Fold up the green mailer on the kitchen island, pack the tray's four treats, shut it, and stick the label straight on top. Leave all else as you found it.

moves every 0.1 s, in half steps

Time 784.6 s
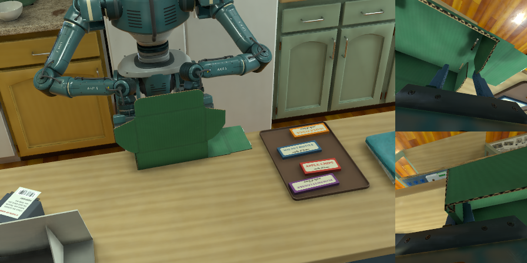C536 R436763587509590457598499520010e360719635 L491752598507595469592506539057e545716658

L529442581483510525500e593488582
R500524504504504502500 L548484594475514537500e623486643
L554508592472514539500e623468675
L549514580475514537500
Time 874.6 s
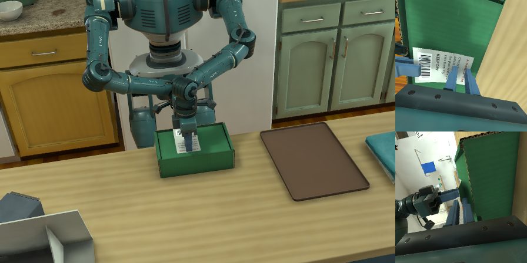C536 R479744589515514402498599514009e408704616 L482748570501600496515496401018e529687630

R498492504
R489490534
R475488565e479532513 L502514502
R439490572502500500500e433554529 L502502502
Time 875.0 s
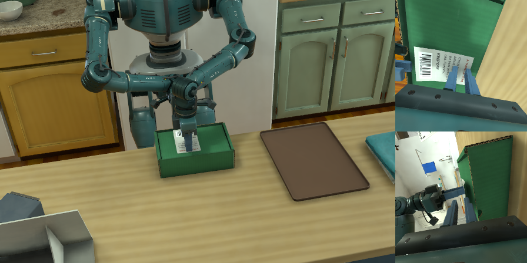C536 R476741596515514402498599514016e406707617 L482748570501600496515496401018e529687630

R402492562e386558544 L502488504
R378488547502500500500e360542557 L500470510
R374486539502500500500e349526568 L497458522
R395486528e369512571 L492470546
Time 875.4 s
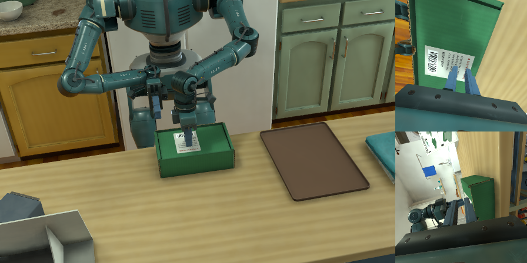C536 R453739607515517403498599517016e378716628 L481743573501600496515496401018e532685631

R421490519500500500500e402500562 L489488566
R460496508e448498538 L492508558
R486500501 L497522538
L499530518
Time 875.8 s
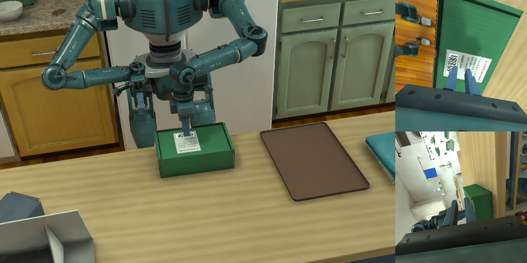C536 R442737609516517403498599517016e365716636 L480743583501600496515496401018e539686633

L500532504
L500526500
L498520500
L498514500e496498498
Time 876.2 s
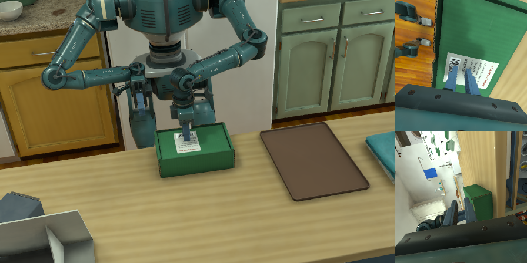C536 R442737609515517403498599517016e365716636 L480748585501600497515496401018e539689633

L498514500
hold
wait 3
R500500498
R500500496
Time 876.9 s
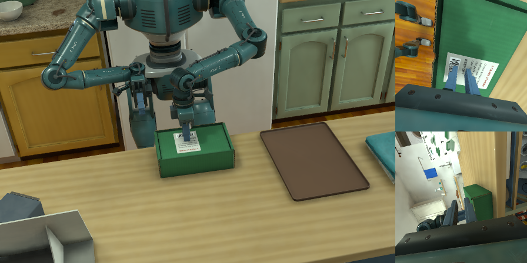C536 R442737609515517403498599517016e365716636 L480748585501600497515496401018e539688633

hold
hold
hold
R500502498500500502534 L500482502500500500532
L504450506500498500500
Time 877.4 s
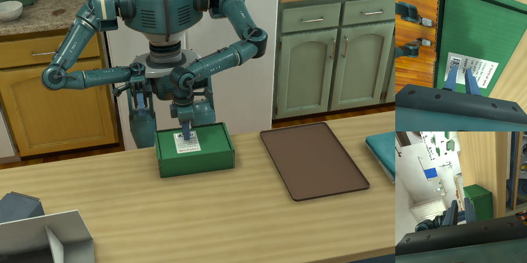C536 R442738609515517403497599517016e365716636 L480746585501600497515497401024e539688633

R500500500 L527424527496484502500
L552418554492470502500
L573424567490458504500
L581432571490452504500
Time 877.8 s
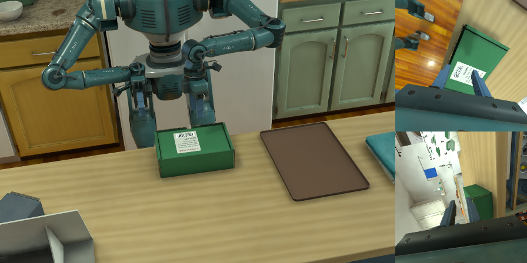C536 R442738609515517403497599517025e365716636 L489731595501600492534492406050e554681638

L583438573490450504500e596472558
L581440573490452504500
L568452563492460502500
L550466546494470502500
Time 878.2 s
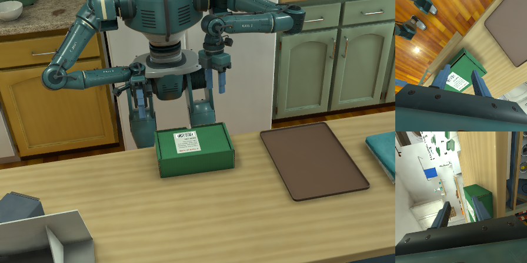C536 R442738609515517403497599517050e365716636 L506719609502599484564486424050e572676650

L525484525498484500500
L510494508
hold
L500500500
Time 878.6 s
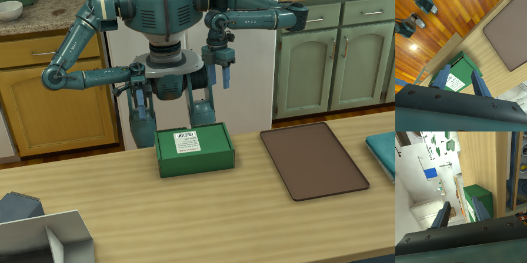C536 R442738609515517403497599517050e365716636 L509716613503598483569485429050e575675654

hold
hold
R500500502
hold
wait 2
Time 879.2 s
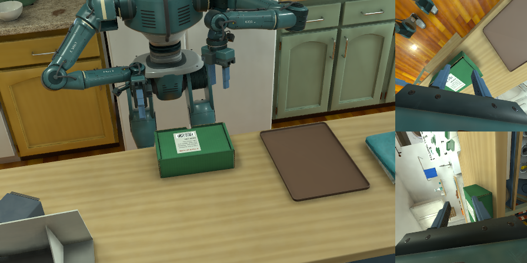C536 R442738609515517403497599517050e365716636 L509716613504598483569485429050e575675653

hold
hold
hold
hold
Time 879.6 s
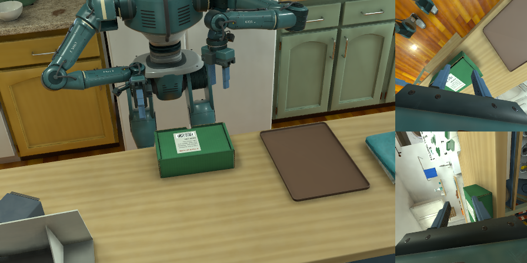C536 R442738609515517403497599517050e365716636 L509716613504598483569485429050e575675653

hold
hold
hold
hold
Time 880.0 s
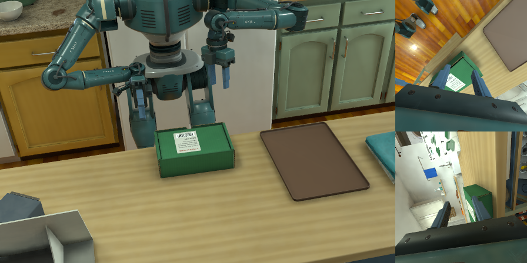C536 R442738609515517403497599517050e365716636 L509716613504598483569485429050e575675653

done
